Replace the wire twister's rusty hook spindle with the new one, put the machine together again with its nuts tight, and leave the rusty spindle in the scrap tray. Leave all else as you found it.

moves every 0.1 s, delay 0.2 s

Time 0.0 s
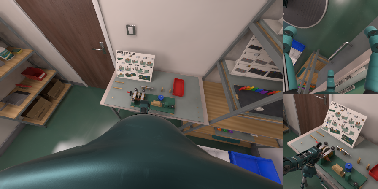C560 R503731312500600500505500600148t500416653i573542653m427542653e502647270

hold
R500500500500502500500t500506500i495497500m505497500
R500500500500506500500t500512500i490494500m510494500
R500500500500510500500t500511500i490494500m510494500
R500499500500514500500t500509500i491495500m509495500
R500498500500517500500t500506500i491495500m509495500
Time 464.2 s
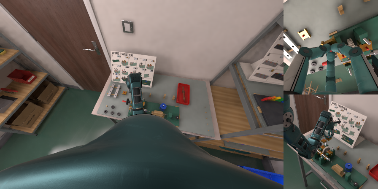C560 R482669359499600501542501409001t500492652i508505652m492505652e497642284

R517496471499502500500
R515499469500502500500
R513501467500503500500
R511501467499503500500
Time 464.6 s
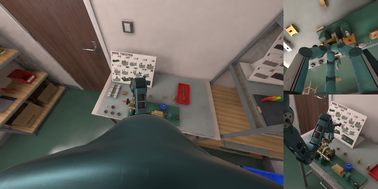C560 R490666347500600500540500408001t500492652i508505652m492505652e500645276

R511502467499502500500
R510505468499502500500
R508513475
R505519484
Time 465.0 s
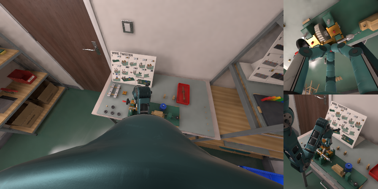C560 R496666333500600500536501407001t500492652i508505652m492505652e502648263

R502520491
R501517496
R500510499
hold
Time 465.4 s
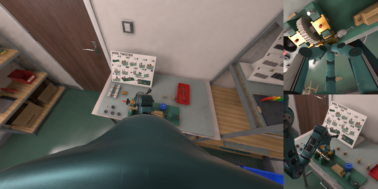C560 R498673325500600500535500406001t500492652i508505652m492505652e501649252

hold
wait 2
R499501501501499500500
R499503502501498500500
R499504501500498500500
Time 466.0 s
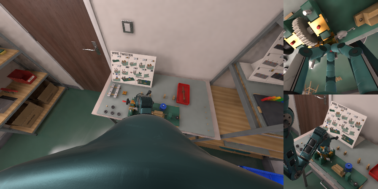C560 R498676324500600500535500406001t500492652i508505652m492505652e501649250

R500503501
hold
hold
hold
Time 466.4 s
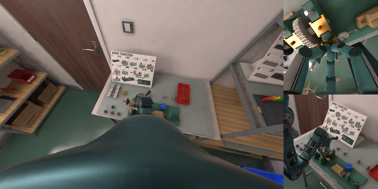C560 R498678325500600500537500407001t500492652i508505652m492505652e501649249

R500501500
R500502500
R500504499
R500504499
R499505500
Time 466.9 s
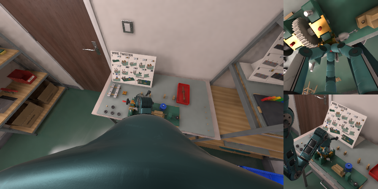C560 R498678325500600500537500407001t500492652i508505652m492505652e501649249

R499505500
R500505500
R500504500
hold
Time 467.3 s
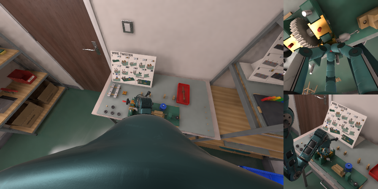C560 R498680325500600500537500407001t500492652i508505652m492505652e501649248

hold
Rt500509496i488493493m512493493
R500500500t500503499i496498498m504498498
Rt500499500i501500500m499500500
R500500500t500499500i501501500m499501500
R500497500t500498499i501501499m499501499
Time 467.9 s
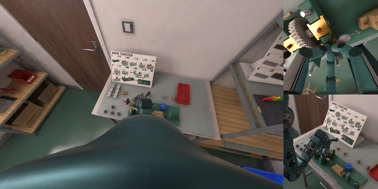C560 R498681325500600500537500407003t500491652i509505652m491505652e501649248

R500493500t500498499i502501499m498501499
R500487500t500494500i505503500m495503500
R500485500
R500489500i503502501m497502501
Rt500498500
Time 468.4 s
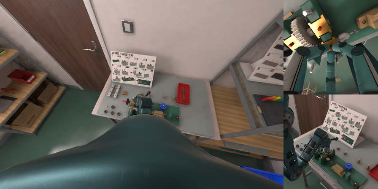C560 R498678325500600500537500407009t500488652i512507651m488507651e501649249

hold
hold
R497493503500497500500
R493487508500494500500
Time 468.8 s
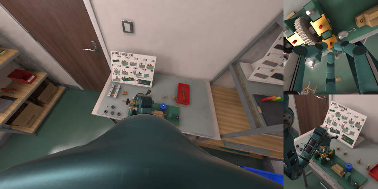C560 R498676325500600500537500407017t500483652i515509652m485509652e501649250

R488486514500491500500
R483489519499487500500
R477493525500484500500
R473497530500483500500
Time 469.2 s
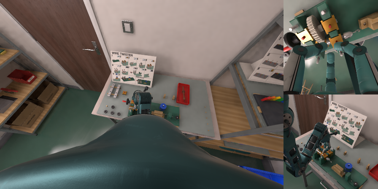C560 R494671329500600500547500412017t500483652i515509652m485509652e502649256

R471500532500482500500
R471500532500482500500
R472500532500482501500
R473501532501482501500
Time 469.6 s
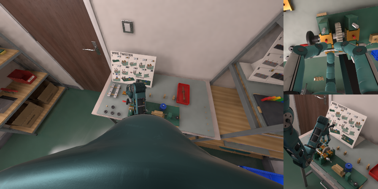C560 R482670342501600500568499427017t500483652i515509652m485509652e500647271

R475504532501482501500
R476508531500482501500
R477511531500481501500
R477514530501481500500
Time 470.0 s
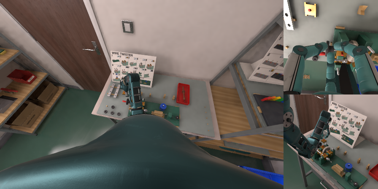C560 R470671355500600500585499448017t500483652i515509652m485509652e496641285

R478520528501483500500
R480525525501485501500
R485530519501489501500
R490531512501493501500
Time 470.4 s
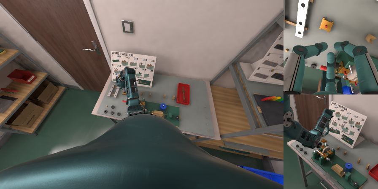C560 R460679368501600499596499473017t500483652i515509652m485509652e491634298

R495527507501495500500
R497521504
R498511501
R500504500
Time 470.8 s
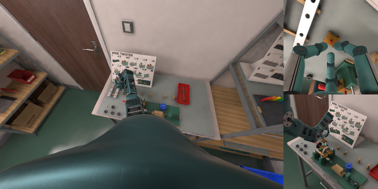C560 R456691373501600500599499483017t500483652i515509652m485509652e488628305

hold
hold
R502505500
R503510500
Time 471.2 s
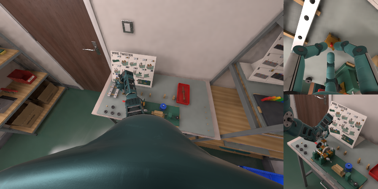C560 R455693373500600500599500483017t500483652i515509652m485509652e488627306

R502511499
R500510499
R500507500
R499503500
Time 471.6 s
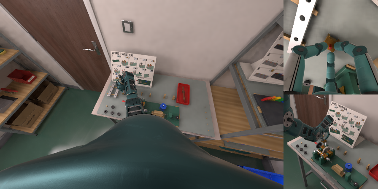C560 R456696373500600500599500483017t500483652i515509652m485509652e488627306

R500501500
hold
Rt500502500i498499500m502499500
Rt500504500i496498500m504498500
Rt500504500i496498500
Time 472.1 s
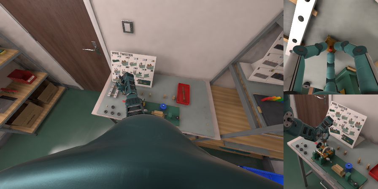C560 R456698373500600500599500483017t500483652i515508652m485509652e488627307

Rt500504500i496497500m504498500
Rt500504500i496497500m504498500
Rt500504500i496497500m504498500
Rt500499500i499500500m504497500
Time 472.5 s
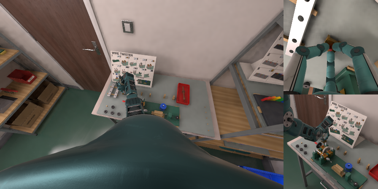C560 R456698373500600500599500483009t500487652i511506652m489506652e488627307

Rt500499500m505497500
Rt500504498i495497497m504498497
Rt500510496i488493493m510494493
Rt500514493i482490489m515492489
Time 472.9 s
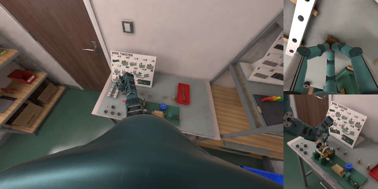C560 R456698373500600500599500483005t500488653i510506653m493504653e488627307

Rt500510496i487493493m510494494
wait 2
R500499500t500509495
R500496500
R500491500
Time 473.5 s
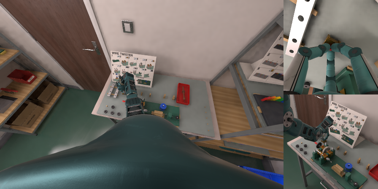C560 R456698373500600500599500483002t500490653i508505653m494504652e488627307

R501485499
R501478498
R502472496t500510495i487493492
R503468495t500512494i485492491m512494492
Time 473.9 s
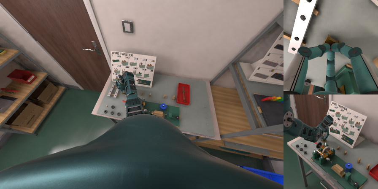C560 R456694372500600500599500483002t500490652i508505653m494504652e489628305

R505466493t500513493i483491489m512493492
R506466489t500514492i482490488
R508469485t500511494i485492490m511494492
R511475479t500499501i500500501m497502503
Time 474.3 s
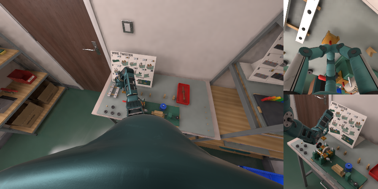C560 R457681370500600501599500483000t500493651i506503651m497502650e490630303

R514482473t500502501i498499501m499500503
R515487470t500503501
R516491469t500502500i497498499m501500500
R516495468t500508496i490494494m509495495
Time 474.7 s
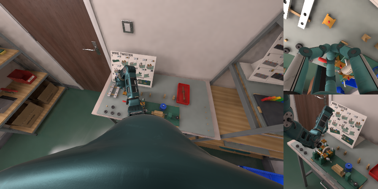C560 R462670362500600501599500483000t500491653i507504653m495503652e492634297

R516498468t500513493i483490489m515491490
R515501467499499500500t500515491i481489487m517490488
R514503467t500514492
R514505467t500514492
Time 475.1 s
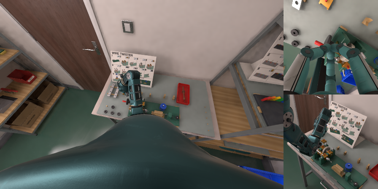C560 R469667348500600501599500483000t500493653i506503653m496502652e496641287

R513507469
R510512475
R507518482
R505519489
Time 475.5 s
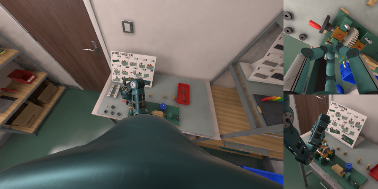C560 R476669334500600501599500484000t500493653i506503653m497502652e499646275

R503516495
R501509498
hold
hold
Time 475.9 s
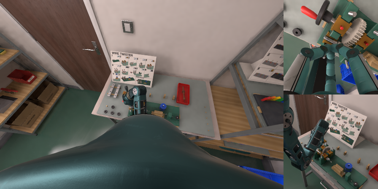C560 R478676329500600500599500484000t500493653i506503653m497502652e500648267

hold
R498492504t500512493i484491489m514492490
R495484509t500503497i494496495m504498496
R491485519t500493499i505503498m493504499
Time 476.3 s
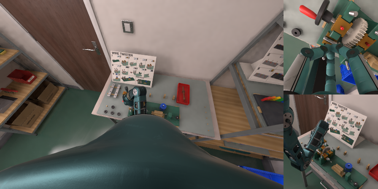C560 R478676328500600500599500484000t500493653i506503653m497502652e500648266

R487490529t500490500i509505500m489506501
R484495537
R482498541
R481500541
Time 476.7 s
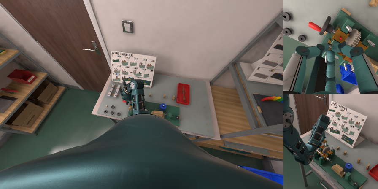C560 R473671338500600500599500484010t500485652i511506652m490506652e498645276

R480502541
R481508540
R483515538
R484522535
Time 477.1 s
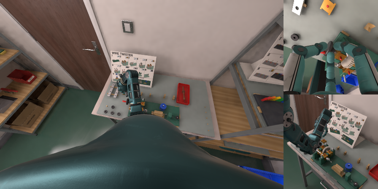C560 R465671356500600499599499484017t500483652i515508653m486508653e494639291

R485527532
R489532524
R493533516
R496529508
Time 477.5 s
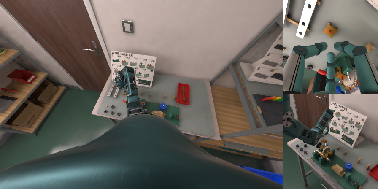C560 R458681370500600499599499484017t500483652i515508653m486508653e490630302

R498522503
R499513501
hold
hold
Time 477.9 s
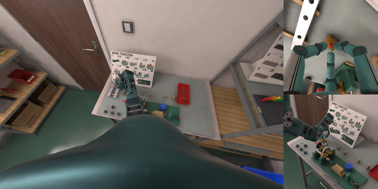C560 R456693373500600499599500484017t500483652i515508653m486508653e488626307

hold
R502505497500503500500
R504509495500505500500
R503510496
R502509499
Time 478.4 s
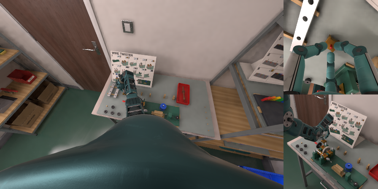C560 R456694373500600500598500482017t500483652i515508653m486508653e488627306

R501507500
R500505500
hold
hold
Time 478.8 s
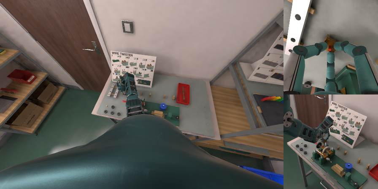C560 R457698372500600500598500480017t500483652i515508653m486508653e489628305

hold
Rt500503500i498499500m502499500
Rt500505500i496497500m504498500
Rt500505500
Rt500505500i496497500m504498500
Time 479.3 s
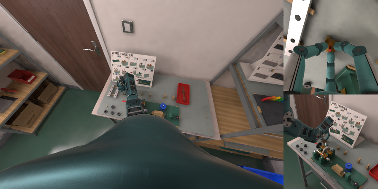C560 R457698372500600500598500480015t500484652i514508653m486508652e489628305

Rt500505500i496497500m504498500
Rt500499500i496497500m504498500
Rt500499500i495497500m502499500
Rt500504498i496498497m504498497
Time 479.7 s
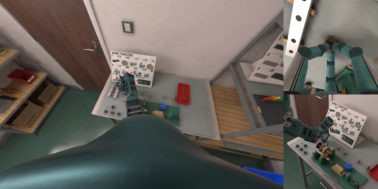C560 R457698372500600500598500480005t500489653i509505653m490506653e489628305

Rt500510496i491495494m510494494
Rt500514493i486492490m515491490
R500500499i486492490
R500498499t500512494
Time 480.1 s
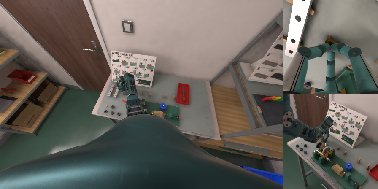C560 R457698372500600500598500480002t500490652i507504652m491505652e489628305

R500496499i486492491
R500494500i487493492
R500494500
R500495500
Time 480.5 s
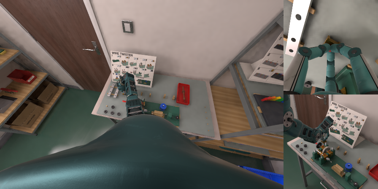C560 R457697372500600500598500480001t500490652i507504651m492505652e489628305

R500496500
hold
hold
hold
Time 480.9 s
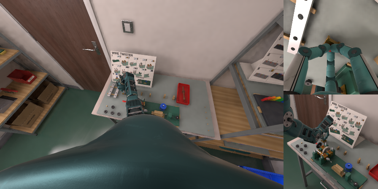C560 R457695372500600500598500480001t500490652i507504652m492505652e489629304

R500494500
R500487499
R501480498
R502476497
R503472496i487494492m515493491
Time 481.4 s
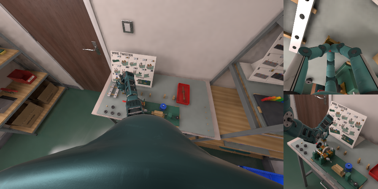C560 R457693372500600500598500480001t500490652i507504652m492505652e489629304

R503470495i487494492m515493490
R504470492500499500500i487494492m515493490
R506471489i487494492m515493490
R509476483499499500500i487494492m515493491
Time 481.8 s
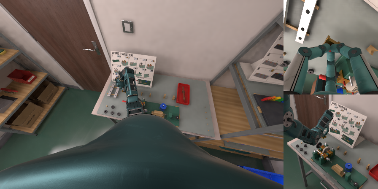C560 R458681370500600500598500480001t500490652i507504652m492505652e490630302

R512481477499499500500i487494492m515493491
R513487474t500513493i487494492m515493491
R513490473499499500500i487494492m515493491
R513493473499498500500i487495492m515493491
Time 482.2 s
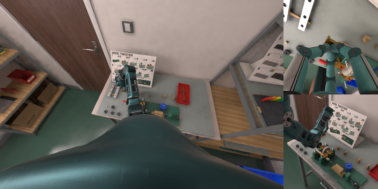C560 R462670363500600500598500481001t500490652i507504652m492505652e492634298

R514495473i487495492m515493491
R513498472i487495492m515493491
R512500471500499499500i487495492m515494491
R512501471i487495492m515494491
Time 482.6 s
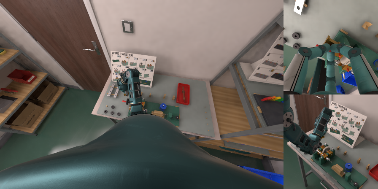C560 R468667352500600500599500483001t500490652i507504652m492505652e495639290

R512502470499499500500i487495493m516494491
R512504471499499500500i487495493m516494491
R511507472i487495493m516494491
R508513478i487495492m516494491
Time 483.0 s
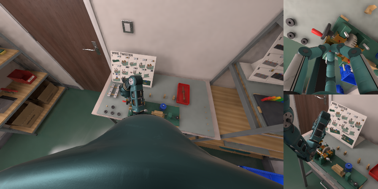C560 R473667339500600501599500484001t500490652i507504652m492505652e498644280

R506517484i487495492m516494491
R504517490i487495492m516494491
R502514495i487496493m516494491
R501508498i487496493m516494491
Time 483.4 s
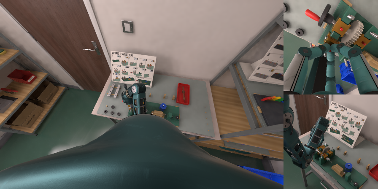C560 R477673329500600500599500485001t500490652i507504652m492505652e500647269

Ri487496493m516494491
Ri487496493m516494491
Ri487496493m516494491
Ri487496493m516495491
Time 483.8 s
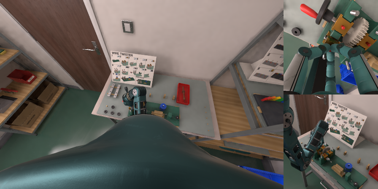C560 R478677328500600500599500485001t500490652i507504652m492505652e500648266

Ri487496493m516495491
R500500501500499501500i487496493m516495491
R500502502i487496493m516495491
R501502502499499501500i487496493m516495491
Ri487496493m516495491
R500500500i487496493m516495491
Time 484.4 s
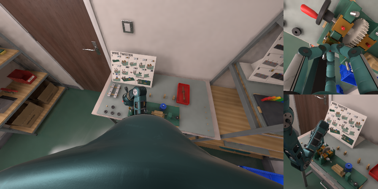C560 R478677328499600500599501486001t500490652i507504652m492505652e500648266

Ri486496493m517495491
Ri486496493m517495491
R500501500i486496493m517495491
R501502500i486497493m517495491
